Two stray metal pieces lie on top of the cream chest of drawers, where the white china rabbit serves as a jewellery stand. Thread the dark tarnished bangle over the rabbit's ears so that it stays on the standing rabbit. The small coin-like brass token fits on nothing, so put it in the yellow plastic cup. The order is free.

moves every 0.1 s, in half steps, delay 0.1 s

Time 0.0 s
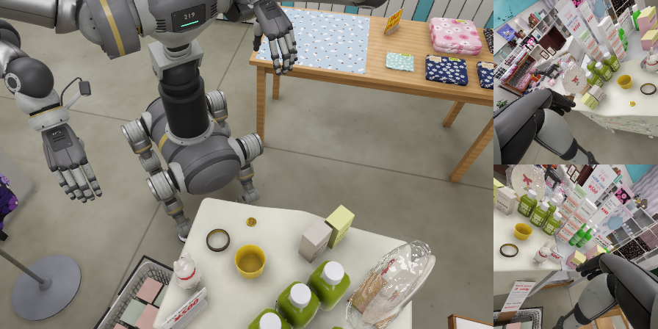C552 R419638352499600499550500414080t513490603i518589604m503589605r489590602l476588586e344567412 L510612411500600500450500587081t513510603i518411604m503411605r489410602l476412586e571595453

hold
L493510490500504500500e500496500
L485526473500510500500e499488501
L475546452500518500500t500497501i500501501m500501500r500501500l500501500e496484496
L470562434500524500500t500492502i500504501m500502500r500502500l500501501e490502481
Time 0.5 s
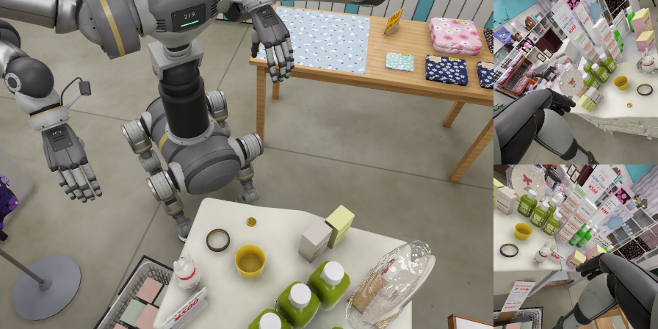C552 R419638352499600499550500414080t513490603i518589604m503589605r489590602l476588586e344567412 L507618406500600500457500590081t513510603i518411604m503411605r489410602l476413586e570592453

L464570423500526500500t500498500i500501500m500501500r500502500e484528463
L460572419499526501500i500499500m500502500r500502500l500502501e477544453
L456572420499528501500t500503499i500497499l500501501
L457572422499528501500t500501500i500499499m500502500r500502500l500501501
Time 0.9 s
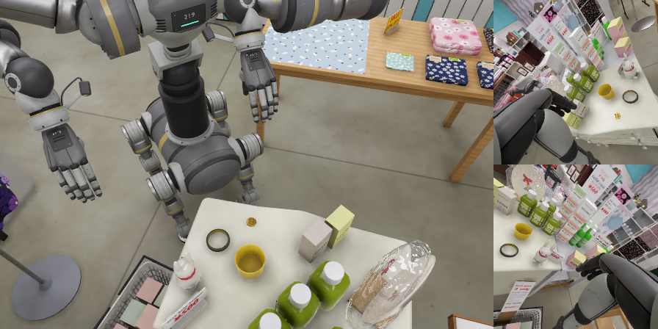C552 R419638352499600499550500414080t513490603i518589604m503589605r489590602l476588586e344567412 L500631391500600500473500596081t513507604i518415606m503412605r490413602l477414587e567597446

L459572423500528500500
L460574424500528500500t500498501i500501500m500502500r500502500l500501501
L462576426497528500500e469544466
L466578430497528500500i500501500e469542471
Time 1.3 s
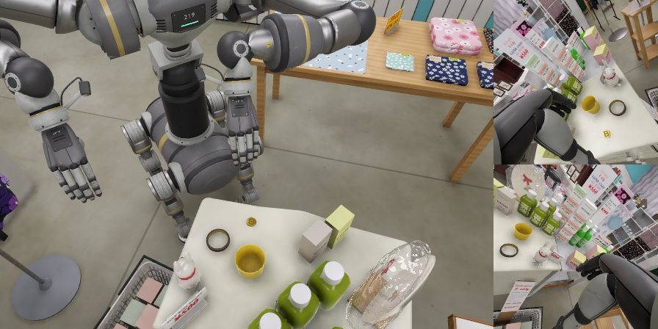C552 R419638352499600499550500414080t513490603i518589604m503589605r489590602l476588586e344567412 L491646375501600501493499600080t513507604i518415605m503414605r490415602l477415587e561608437

L468580433499528501500t500498500i500502500r500501500l500501500e468544473
L468584433499528501500t500494501i500504501m500502500r500502500l500502501e465546473
L468588436499528501500t500499500i500501500l500499500
L473590440499526501500t500498500i500503500l500501501
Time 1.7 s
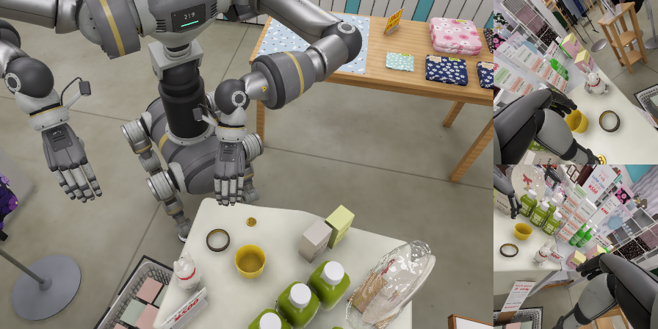C552 R419638352499600499550500414080t513490603i518589604m503589605r489590602l476588586e344567412 L484664360501600500514500599073t513503605i518418606m503416605r490416602l477416588e553617430

L475586449500524500500t500493501i500505500m500502500r500501500
L478576457500522500500t500499500i500501500m500501500
L482558467499518501500t500502499i500498500m500501500
L488538479499512501500e479514490
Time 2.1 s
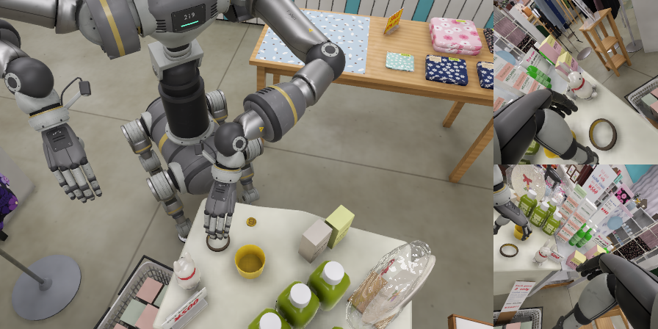C552 R419638352499600499550500414080t513490603i518589604m503589605r489590602l476588586e344567412 L479681350501600500531500595068t513500605i518421606m503418605r490417602l477417589e545626426

L492520489i500498500
L497506494
hold
hold
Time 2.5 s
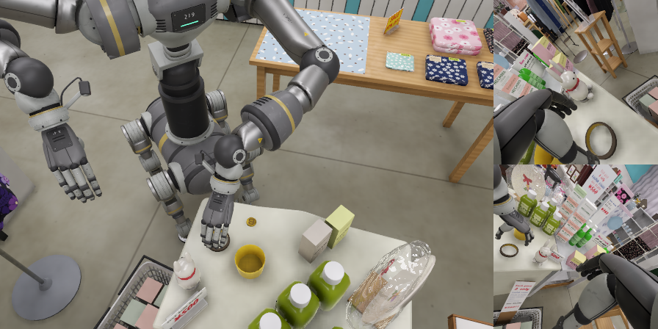C552 R419638352499600499550500414080t513490603i518589604m503589605r489590602l476588586e344567412 L478685348500600500534500594072t513503604i518418605m503418605r490417602l477417589e542628424

L500518503
L500536503
L499546501
L497544500
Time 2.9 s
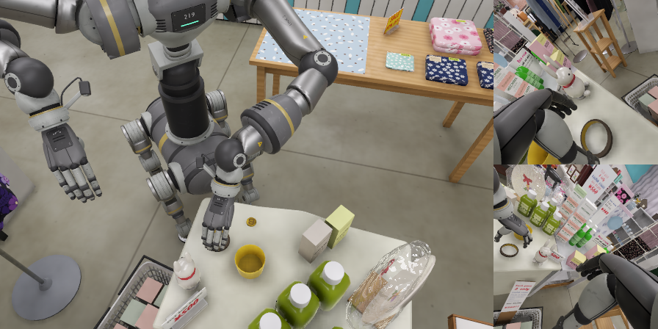C552 R419638352499600499550500414080t513490603i518589604m503589605r489590602l476588586e344567412 L478690348500600500534500594073t513503604i518418605m503418605r490417602l477417589e541631425

L497538500
L500532500t500497500i500501500m500502500r500502500l500501501
L501528501t500494500i500504500m500505500r500505500l500504502
L500522500t500494500i500504500m500505500r500505500
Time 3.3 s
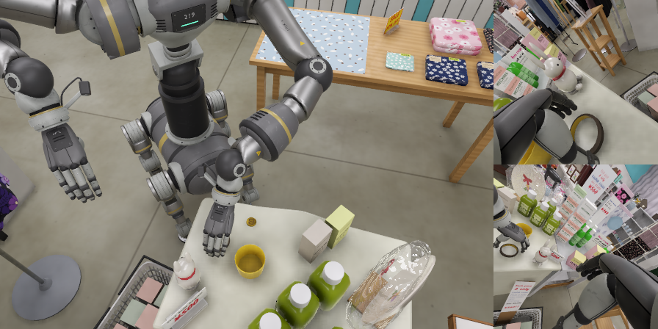C552 R419638352499600499550500414080t513490603i518589604m503589605r489590602l476588586e344567412 L477698348500600500534500594070t513501604i518419606m503419605r490419602l477418589e539635425

L500512500t500494500i500504500m500505500r500505500l500503501
Lt500494500i500504500m500505500r500505500l500504502
Lt500494500i500504500m500505500r500505500
Lt500495500i500504500m500505500r500505500l500506501
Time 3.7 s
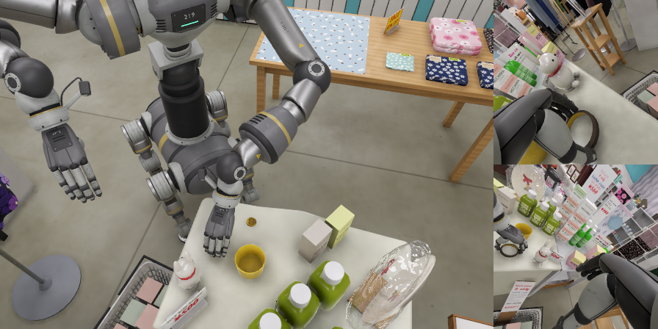C552 R419638352499600499550500414080t513490603i518589604m503589605r489590602l476588586e344567412 L477700348500600500534500594056t513494604i517425606m503425605r490426602l477424591e538637426

Lt499500500i500504500m499500500r500505500l500506500
Lt500497500i500501500m500501500l500504500
Lt500491500i500502500m500502500
Lt501484499i500505500m501504500
L500496500t501483499i500507500m500505500e501490496
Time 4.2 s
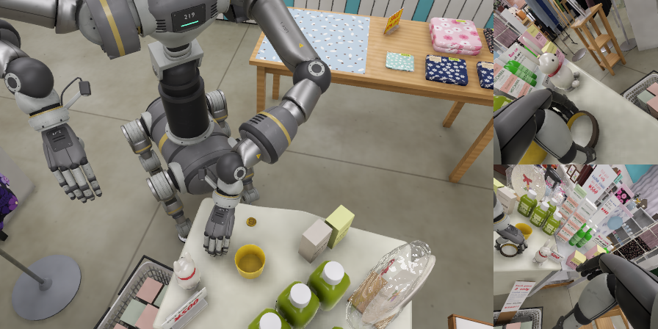C552 R419638352499600499550500414080t513490603i518589604m503589605r489590602l476588586e344567412 L477700348500600500534500594055t513494604i518426605m503426605r490431602l477429592e538637426

L499476499i500508500m500506499
L499454496i500509500m500507499r500503500l500501500
L494430491
L490414487t500485498i499509500
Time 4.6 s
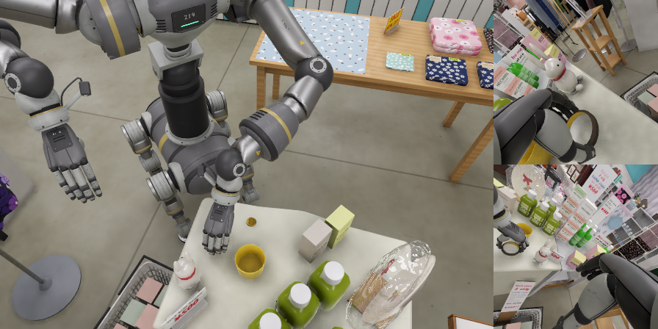C552 R419638352499600499550500414080t513490603i518589604m503589605r489590602l476588586e344567412 L477695348500600500534500594053t513492605i518426605m503426605r490431602l477430592e539634425

L488402481e499444482
L488402479e493440479
L485404473e486444477
L481412466e475452474
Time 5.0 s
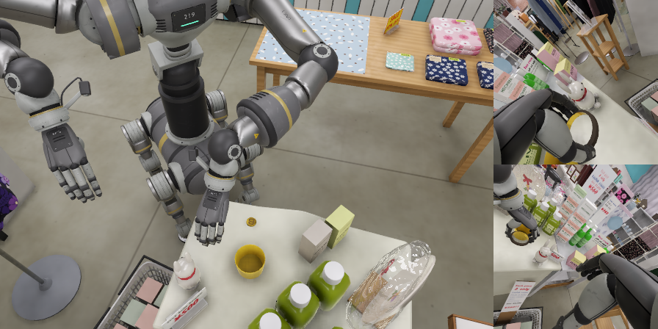C552 R419638352499600499550500414080t513490603i518589604m503589605r489590602l476588586e344567412 L475675344500600500534500594053t513492604i518426605m503426605r489432602l477430592e539623421

L467432446e448464467
L454458430e423476461
L456484431
L466500441
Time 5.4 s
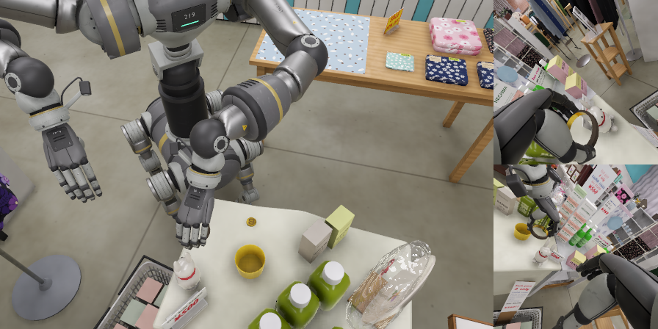C552 R419638352499600499550500414080t513490603i518589604m503589605r489590602l476588586e344567412 L468661333500600500534500594053t513492604i517427605m503426605r489432602l477430592e529615414

L475506457
L482504470
L490502484
hold
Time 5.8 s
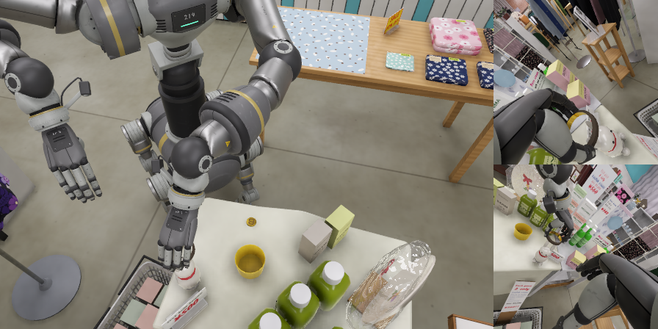C552 R419638352499600499550500414080t513490603i518589604m503589605r489590602l476588586e344567412 L462661323500600500534500594053t513492604i518427605m503426605r489432602l477430592e515615410

hold
Lt499484499
L500504500
L497522503
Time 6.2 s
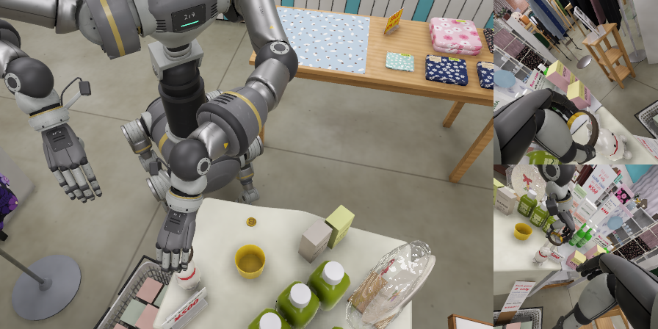C552 R419638352499600499550500414080t513490603i518589604m503589605r489590602l476588586e344567412 L462661323500600500534500594053t513492604i518427605m503426605r489432602l477430592e514615410

L497540506
L499552504
L501556501
L500552500
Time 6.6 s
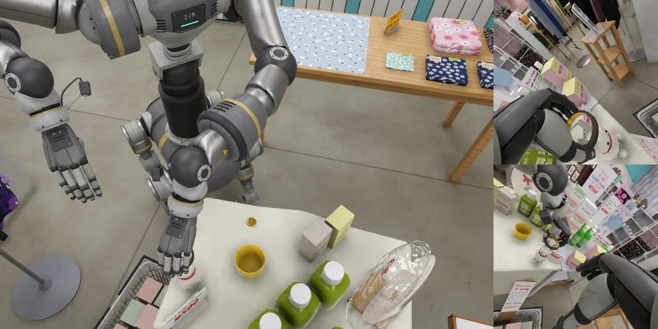C552 R419638352499600499550500414080t513490603i518589604m503589605r489590602l476588586e344567412 L462669323500600500534500594053t513492605i517427606m503426605r489432602l477430592e514620410

L501546499
L501538499
L501530501e496508501
L501524501
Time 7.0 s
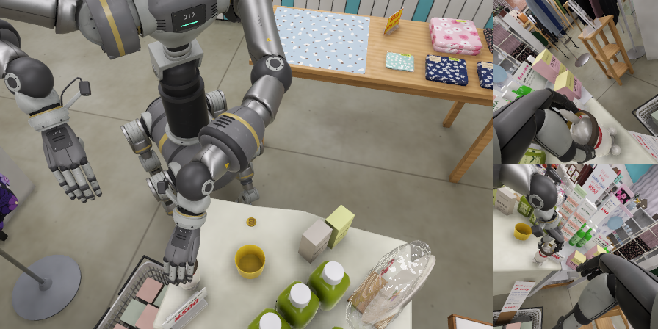C552 R419638352499600499550500414080t513490603i518589604m503589605r489590602l476588586e344567412 L462679323500600500534500594053t513492605i517427606m503426605r489432602l477430592e512625411

L500520500t500488499i500506500m501505500
L499516501t500496500i500502500m500502500r500501500
L500508500t500501500i500499500m500499500r500499500
Ll500499500
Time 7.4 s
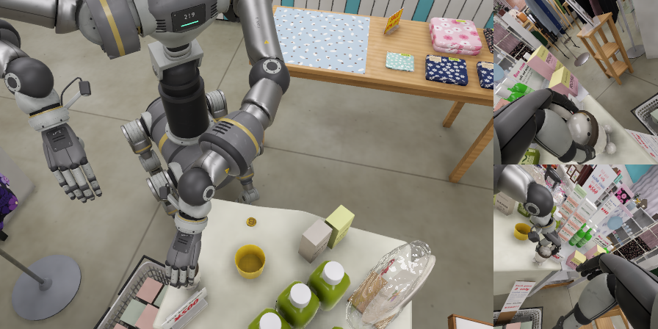C552 R419638352499600499550500414080t513490603i518589604m503589605r489590602l476588586e344567412 L462683324500600500534500594054t513493605i518426605m503426605r489431602l477430592e511627411

Lt500501500i500499500m500499500r500498500l500498500
Li500499500m500499500l500498500
Lt500503500i500497500m500497500r500497500
Lt500508500i500494500m500494500r500492500l500495499
Li500494500r500489500l500492498
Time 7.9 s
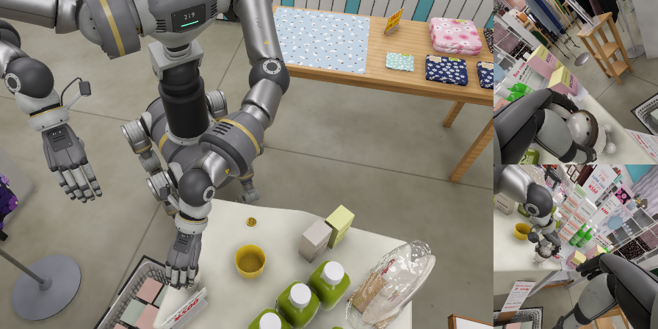C552 R419638352499600499550500414080t513490603i518589604m503589605r489590602l476588586e344567412 L462683324500600500534500594060t513496605i518423605m503423605r489428602l477428592e511627411

Li500497500m500497500r500492500
L500496500t500502500r500495500l500496499
L499474499
L499448499t500502500i500499500m500499500r500498500l500497499
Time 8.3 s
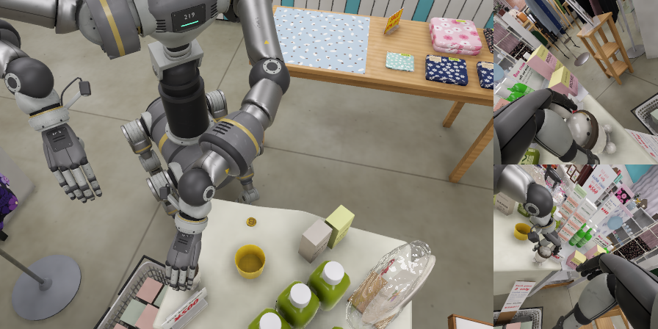C552 R419638352499600499550500414080t513490603i518589604m503589605r489590602l476588586e344567412 L462683324500600500534500594071t513502605i518418605m503419605r489418602l477420590e511627411

L500426500
L501416504t500502500i500498500m500498500r500498500l500497498
L511418514e537454501
L525432526t500502500i500498500m500497500r500498500l500498499e555460508
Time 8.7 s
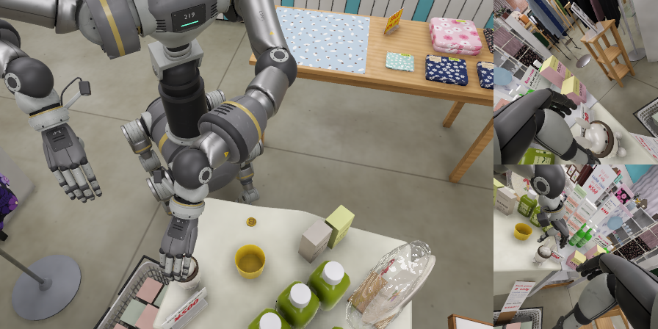C552 R419638352499600499550500414080t513490603i518589604m503589605r489590602l476588586e344567412 L462667324500600500534500594075t513505605i518417605m503417605r489416602l477418589e514620410

L550464549e582478524
L567494566t500502500i500498500m500498500r500498500l499496498e603496540
L575512575e605506548
L572520575t500502500i500498500m500498500r500498500e597512554
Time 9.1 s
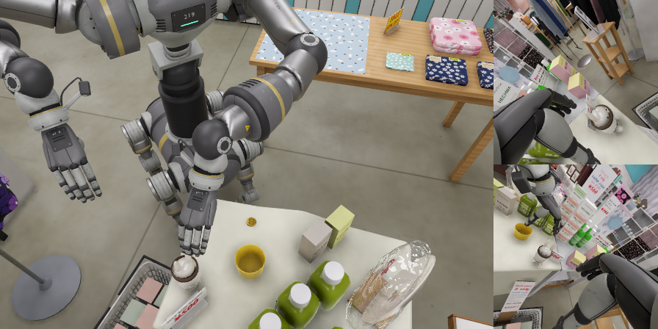C552 R419638352499600499550500414080t513490603i518589604m503589605r489590602l476588586e344567412 L475661337500600499534501594080t513507604i518414605m503415605r489414602l477415588e537615418

L570532572l500498499e584518558
L565548567t500502500m500498500r500498500e573524561
L558564560i500498500m500498500l500498499
L553570552i500497499
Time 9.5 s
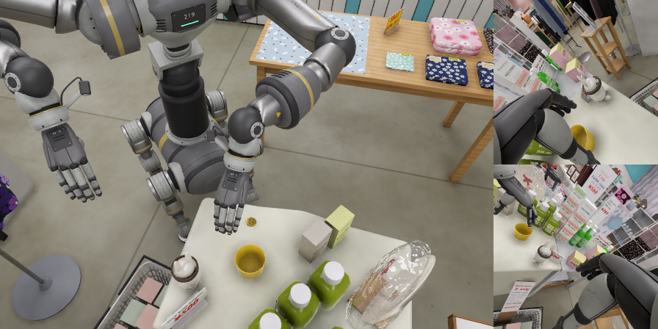C552 R419638352499600499550500414080t513490603i518589604m503589605r489590602l476588586e344567412 L488668350500600499534501594081t513509604i518414605m503413605r489412602l477414587e550618427

L546566542t500501500m500498500r501498500l500499499
L540558536m501500500r501500500
L526544527t500501500i500499500m500499500r500499500
L517530517t500501500
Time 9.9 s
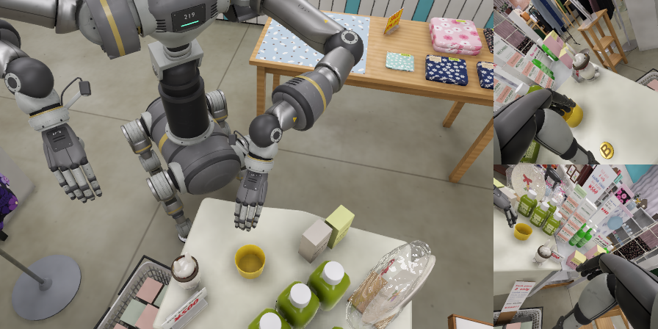C552 R419638352499600499550500414080t513490603i518589604m503589605r489590602l476588586e344567412 L497682359500600500534500594081t513510604i518411604m503411606r490411602l477415587e558626438

L507514507m500499500l499497498
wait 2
L500500500
hold
Li499499500m500506500r500501500
Li497499499m500526496r500518501l499502501
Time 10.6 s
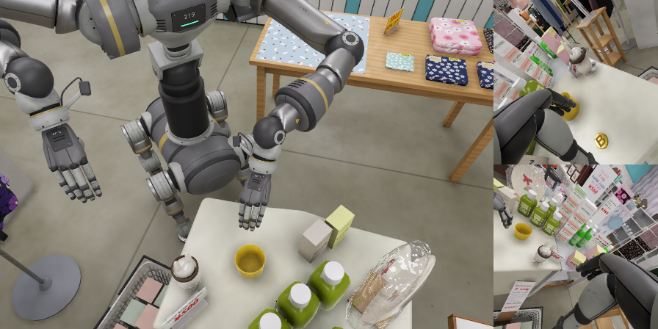C552 R419638352499600499550500414080t513490603i518589604m503589605r489590602l476588586e344567412 L499685361500600500534500594081t513511603i518412605m503410606r489410602l477415587e559628440

Li496499499m501546479r501545489l502529503
Li496499499m502543465r502553463l505550487
Lm501525463r502535455l505545466
Lm501508478r501511466l502522461
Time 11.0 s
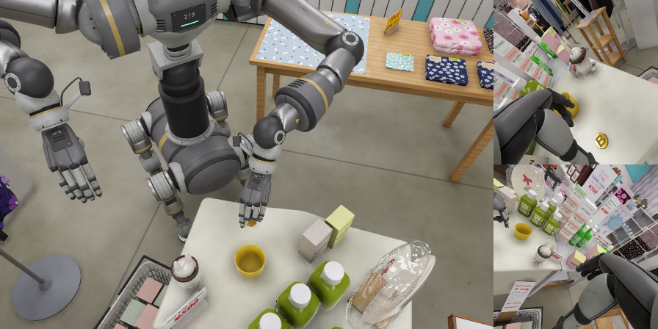C552 R419638352499600499550500414080t513490603i518589604m503589605r489590602l476588586e344567412 L499685361500600500534500594065t513511603i514411604m504455586r490455590l480445590e559628440

Lm500502494
Lm500501497l501500493
Ll501500498
hold
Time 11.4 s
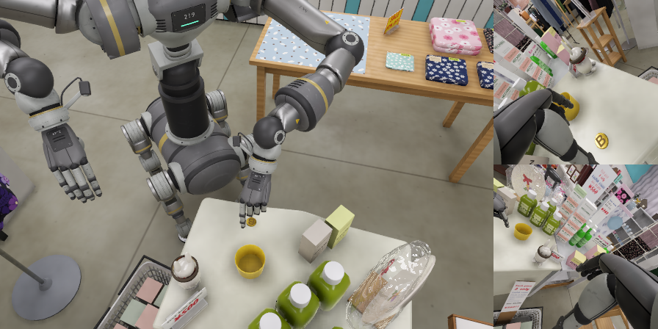C552 R419638352499600499550500414080t513490603i518589604m503589605r489590602l476588586e344567412 L499685361500600500534500594061t513511603i513411603m505464565r491466556l482468552e559628440

Ll500499498
Ll500500499
Ll500500499
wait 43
L499512501t500499501i500504502
L500524503t500496501i500506502
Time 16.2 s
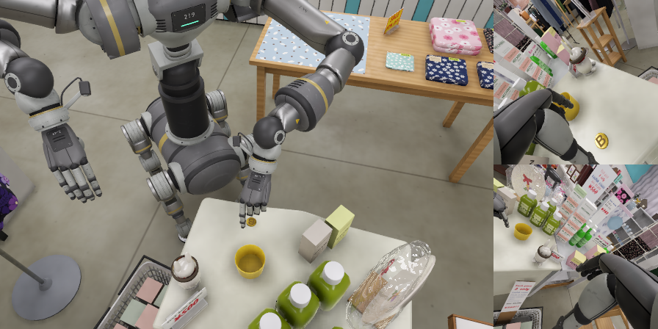C552 R419638352499600499550500414080t513490603i518589604m503589605r489590602l476588586e344567412 L499685361500600500534500594061t513511603i513411603m505464563r491466556l482468550e559628440

L500528503t500495501i500509500
L501526501t500493501i500507498e497508500
L501528501t500492497i500505495
L503528500t500491494i500504494
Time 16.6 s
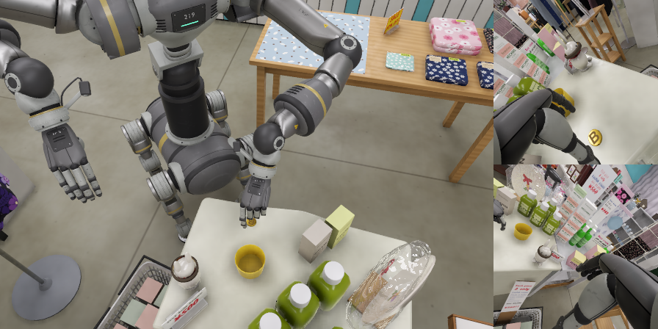C552 R419638352499600499550500414080t513490603i518589604m503589605r489590602l476588586e344567412 L499691361500600500534500594050t513505604i513421604m505464563r491466556l482468550e559630441

L500530500t500493494i499504494
L500528500i500505493
L499526501i500504494
L500526503t500510497i500504495
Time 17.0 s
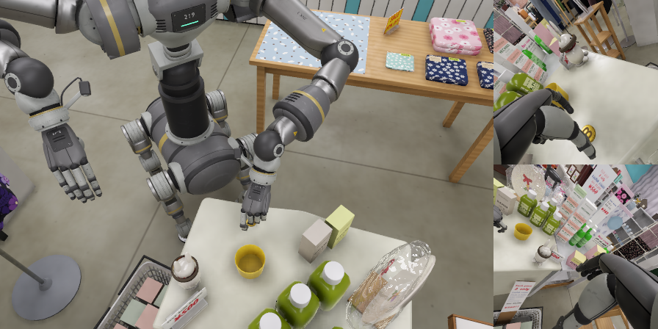C552 R419638352499600499550500414080t513490603i518589604m503589605r489590602l476588586e344567412 L499697361500600500534500594033t513492607i513428595m505464563r491466556l482468550e558634441

L500526500t499514500i500505497
L500528500t499513503i500505499
L499526499
L501530501i500505500
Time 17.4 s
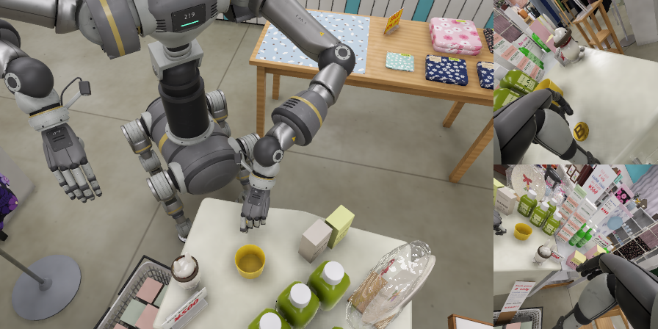C552 R419638352499600499550500414080t513490603i518589604m503589605r489590602l476588586e344567412 L499701361500600500534500594046t512507604i513434591m505464563r491466556l482468550e556637441

Lt501501500i501505500
L504528507i501505500
Li501505500
Li501505500
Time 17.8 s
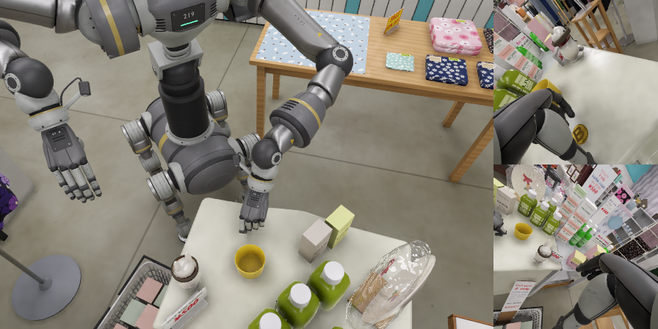C552 R419638352499600500550500414080t513490603i518589604m503589605r489590602l476588586e344567412 L498702360500600501534499594046t511510603i514439592m505464563r491466556l482468550e555637440

Lt502499501i500505500
Li500505500
L508524509496500501500i500505500
Li501505500
